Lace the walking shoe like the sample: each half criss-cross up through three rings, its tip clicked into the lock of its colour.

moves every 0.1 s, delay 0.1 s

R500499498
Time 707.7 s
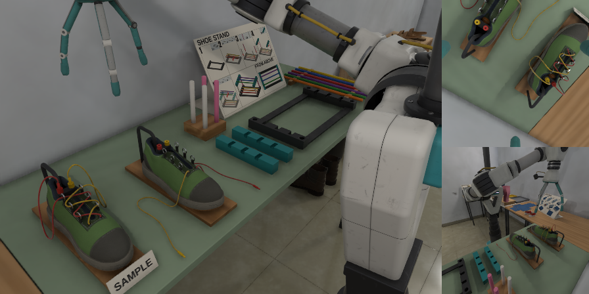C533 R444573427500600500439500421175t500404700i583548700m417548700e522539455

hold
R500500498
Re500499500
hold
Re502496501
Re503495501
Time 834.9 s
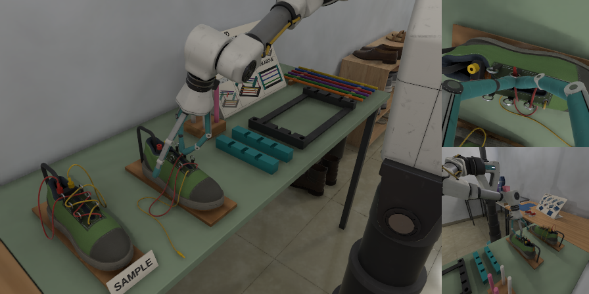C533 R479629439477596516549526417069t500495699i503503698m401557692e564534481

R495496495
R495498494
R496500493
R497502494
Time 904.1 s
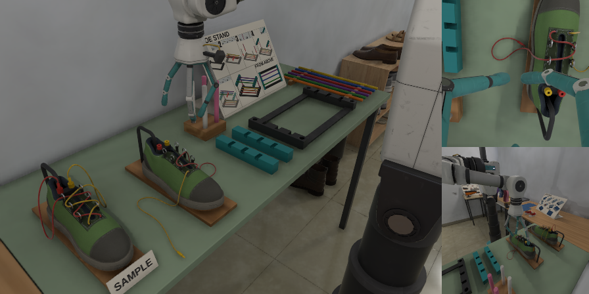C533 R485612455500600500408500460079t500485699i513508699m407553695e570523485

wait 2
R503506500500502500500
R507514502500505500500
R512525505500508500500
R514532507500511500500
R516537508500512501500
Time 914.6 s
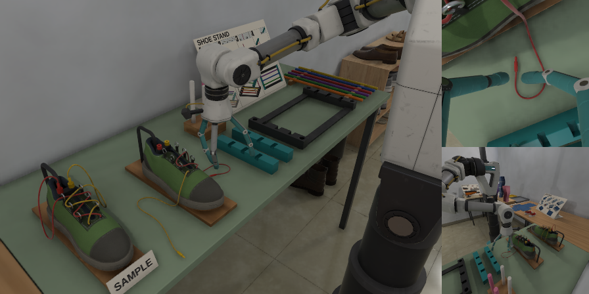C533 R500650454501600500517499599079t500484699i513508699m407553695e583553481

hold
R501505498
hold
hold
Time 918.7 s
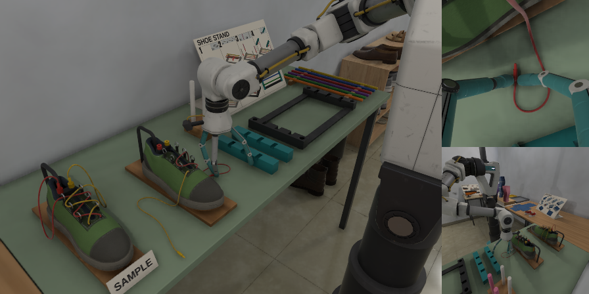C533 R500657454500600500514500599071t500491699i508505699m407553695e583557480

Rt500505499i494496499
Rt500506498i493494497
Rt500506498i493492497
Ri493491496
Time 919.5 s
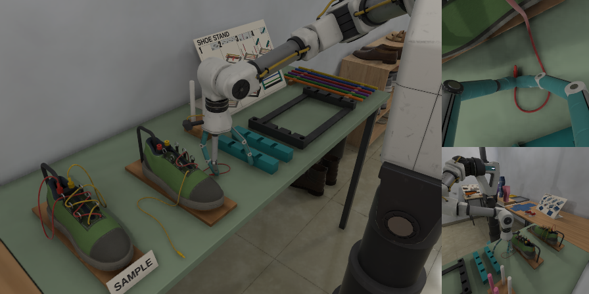C533 R500657454500600500514500599064t500496699i504503699m407553695e583556480

R500498498
R500495498
R500490499
R500483500
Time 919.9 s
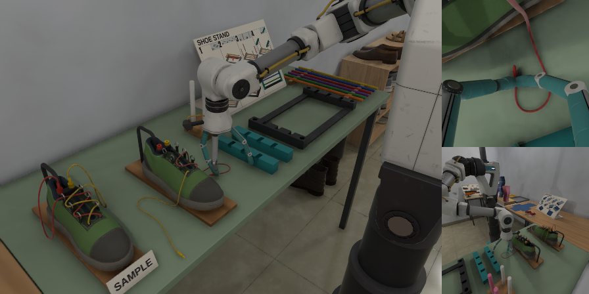C533 R500657454501600500514500599065t500496699i505503699m407553695e583556480

R499475502501499499500
R498468503501498499500
R497464505501497498500
R497462507501497497500
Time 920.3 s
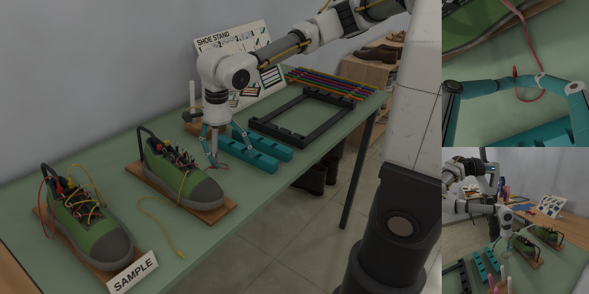C533 R499652455501600500513499599064t500496699i505503699m408553695e584554481

R497461508501496496500e494479506
R497461508502496496500
R495461506503495496500
R493462504504495496500
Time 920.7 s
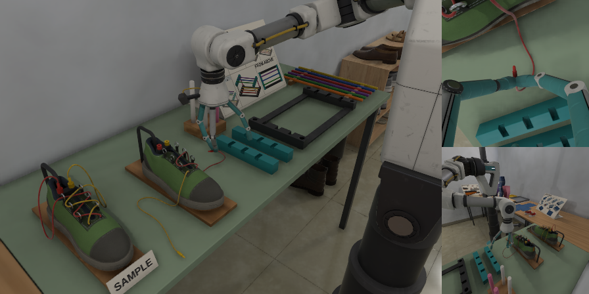C533 R499638458504600502508498600064t500496699i505503699m408553695e582547483

R490463502504494495500
R487463500505493495500
R485463498506492495500e474480498
R485463495506492495500
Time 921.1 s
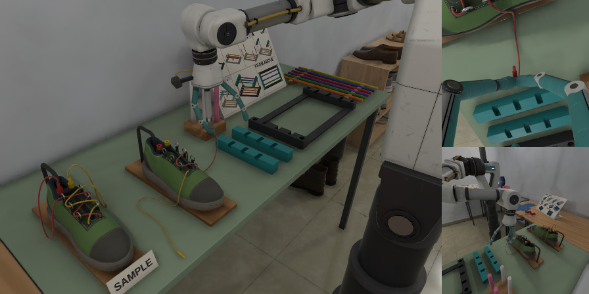C533 R496627460508599506502494600064t500496699i505503699m408553695e576542483

R484467493507493495500
R483473489507493494500
R479485483508492494500
R475496478509492495500
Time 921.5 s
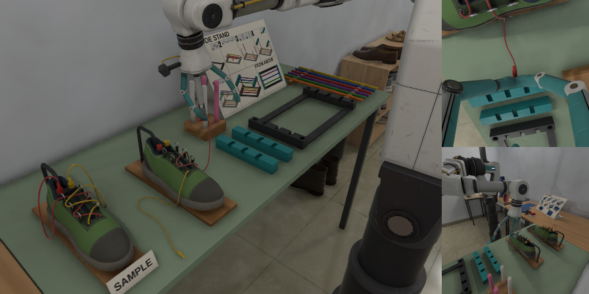C533 R491614459514598515492486599064t500496699i505503699m408553695e566536482

R477503477509493496500
R481503481507495497500
R489502487
hold
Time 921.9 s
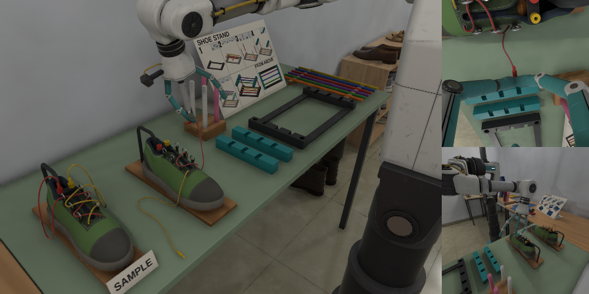C533 R483614453517595526483477596064t500496699i505503699m408553695e553536475

hold
hold
hold
hold
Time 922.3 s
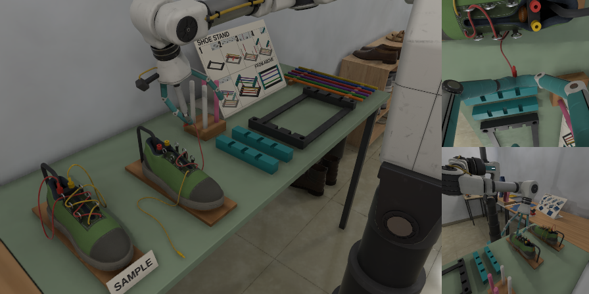C533 R482614452518595527482476595064t500496699i505503699m408553695e551536474

hold
R499500497500501501500
R498502495499502502500
R496504491498503504500
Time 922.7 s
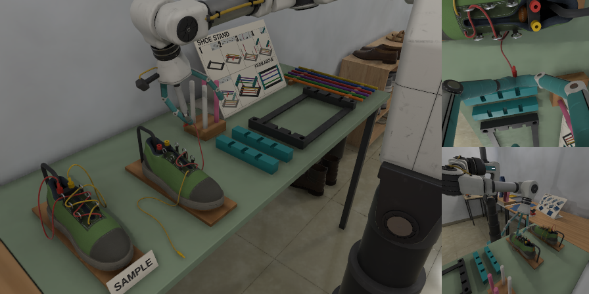C533 R482614451518595527482476595064t500496699i505503699m408553695e551536474

R494505489498504505500
R493507488497505505500
R493508487497505505500e501505499
R492509488497504505500
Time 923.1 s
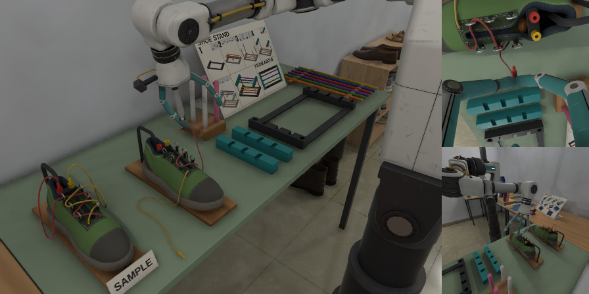C533 R480616449514596524487478597064t500496699i505503699m408553695e551538474

R492510488498503504500
R492511489
R492513490
R493514491
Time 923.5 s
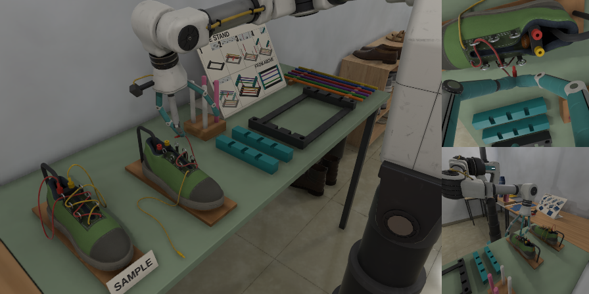C533 R477620445511597521492480598064t500496699i505503699m408553695e550540473

R494514492
R495512494
R497509496
R497507498
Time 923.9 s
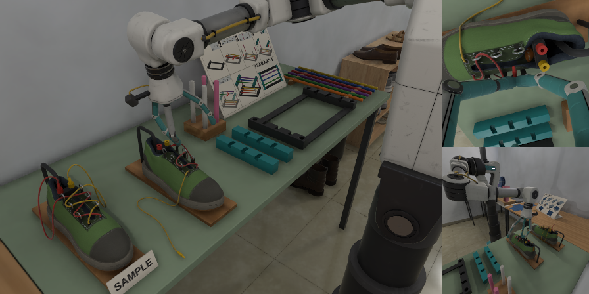C533 R475625443510597520493480598064t500496699i505502699m408553695e548543470

R496504499
R494503500
R494501500
hold
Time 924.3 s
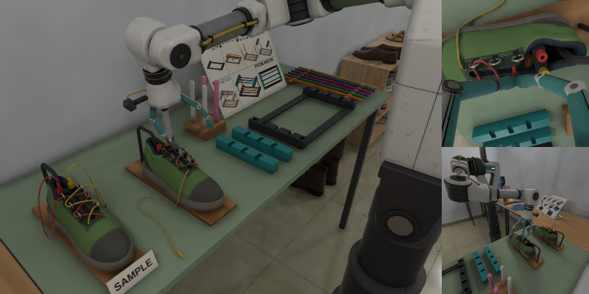C533 R473627442510597520492480598064t500496699i505502699m408553695e547544469

R498499499
hold
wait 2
R499499499
R498499499
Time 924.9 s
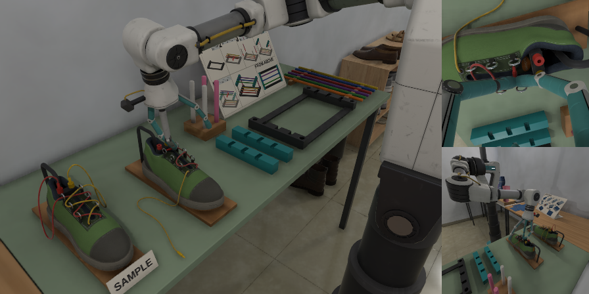C533 R472627443510597520492480598064t500496699i505502699m408553695e546544469

R497499499
R497499498
R497499497
R497499496
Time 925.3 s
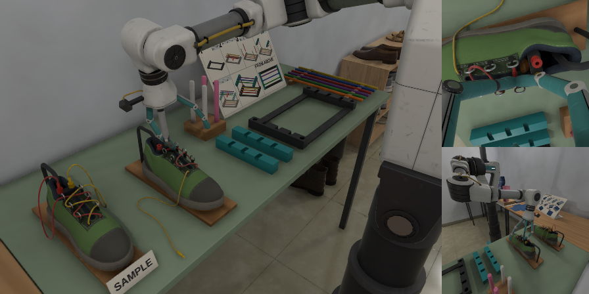C533 R471627443510597520492480598064t500496699i505502699m408553695e546544468

R497498495
R497498495
R497498496
R497498496
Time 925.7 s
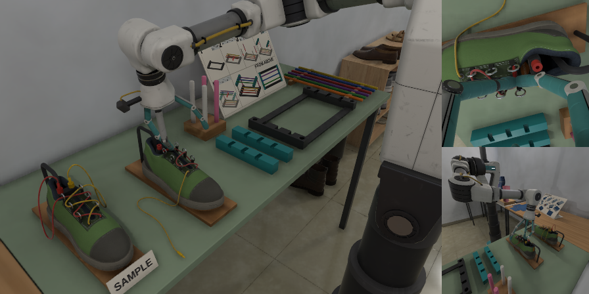C533 R470627442510597520492480598064t500496699i505502699m408553695e545544467

R498498496
R498499495
R498499496
R498499496
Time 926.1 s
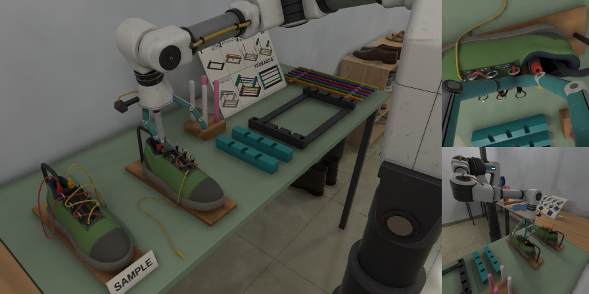C533 R469627441510597520492480598064t500496699i505502699m408553695e544544467

R498499497
hold
hold
hold
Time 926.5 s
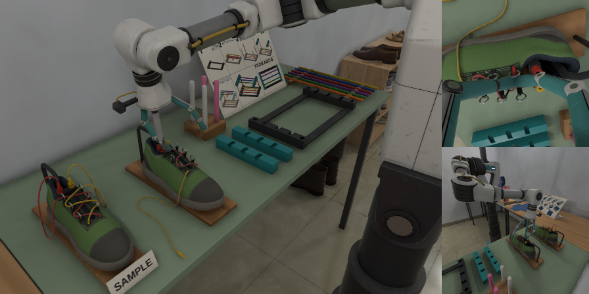C533 R468627440510597521492480598064t500496699i505502699m408553695e543544466

Rt500494501i503502500
Rt500492501i505503500
Rt500491502
Rt500491502i502501500
Rt500493502i498499500
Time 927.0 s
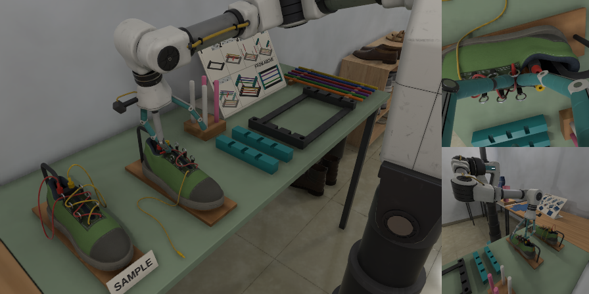C533 R468627440510597521492480598070t500491699i508504699m408553695e543544466

Rt500496502
Rt500504500
Rt500507499
Rt500510498
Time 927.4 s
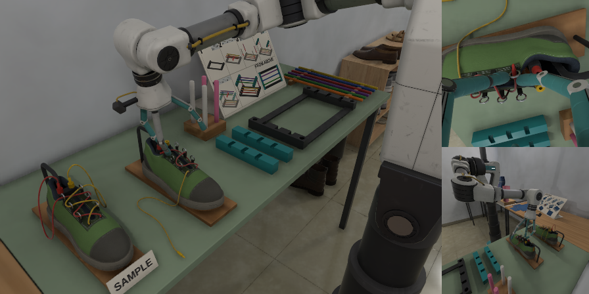C533 R468627440510597520492480598074t500484701i508504699m408553695e543545466

Rt500511496
Rt500510496
Rt500504497
Rt500497500
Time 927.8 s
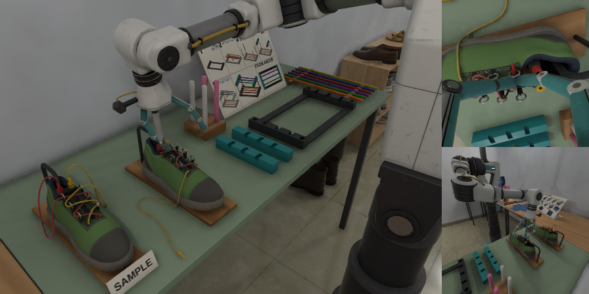C533 R468627440510597520492480598066t500496698i507505699m408553695e543544466

Rt500495502
Rt500495502
Rt500494502
Rt500493503
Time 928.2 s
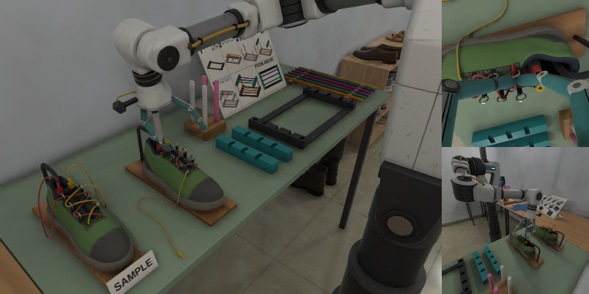C533 R468627440510597521492480598068t500493699i507504699m408553695e543544466

hold
hold
Rt500498500
R501500499499500501500t500501499
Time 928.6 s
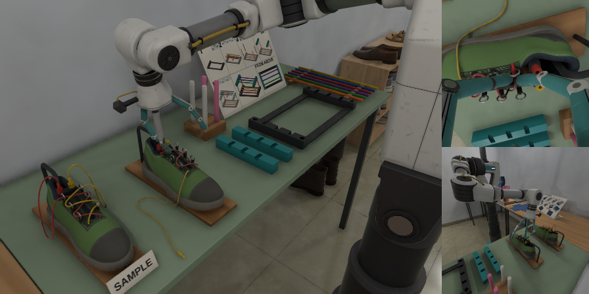C533 R469627440510597521492480598071t500488701i507504699m408553695e543544466

R503500501497498504500t500504497
R505500503495495506500t500505497
R506500504494493508500t500505497e527499519
R506500504493492509500t500501500
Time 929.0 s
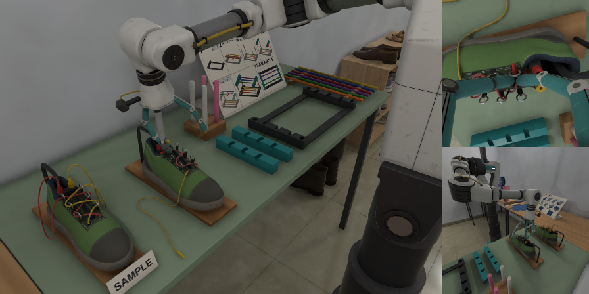C533 R469627441507598518491483598069t500492698i507504699m408553695e546545468

R506502503493493509500t500498502
R505503502493494509500
R503503501493495508500
R502502500495496506500
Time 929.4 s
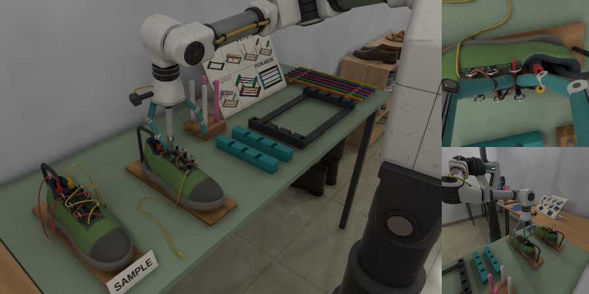C533 R470628442495599510484489598069t500492699i507504699m408553695e556545474

R501501499497498504500t500499500
hold
Rt500498501
R499499498501501498500t500497502
